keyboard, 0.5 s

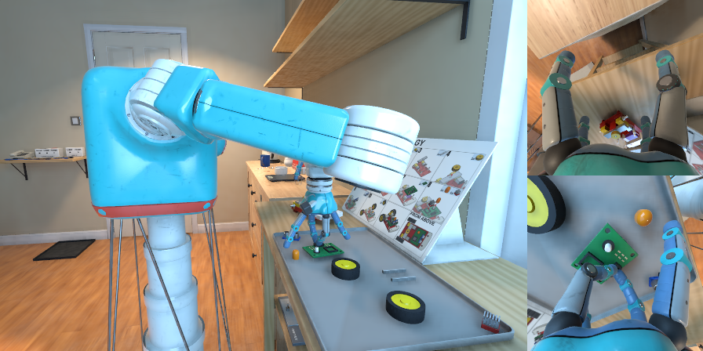R 129 274 628, 0 100 0, -28 0 96, 0, tips 0 -5 120, 81 0 120, 0 6 121, -81 0 120. L 189 198 1114, 0 100 0, 85 0 53, 126, tips 0 73 123, 72 0 123, 0 -73 123, -72 0 123. Base. Camera 1111, 0 17 98, 100 1 0

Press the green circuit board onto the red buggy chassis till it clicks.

R> r16 index -4 0 2
